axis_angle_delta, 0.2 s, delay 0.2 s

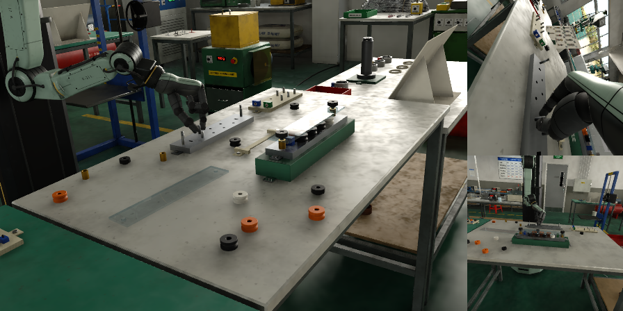R 458 215 40, 47 -5 -88, 33 94 13, 0, tips 19 44 148, 22 67 150, 8 54 77, -13 52 68. Base. Camera 1359 -638 435, -63 69 -37, 75 65 -6

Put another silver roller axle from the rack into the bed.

position: 0.0 0.0 -0.3; gripper: 0.0; thumb: 0.2 0.6 -0.2; index: 0.0 -0.5 -0.2; middle: 0.0 0.0 -0.1; ring: 0.0 0.0 0.0
base: 0.0 0.0 0.0
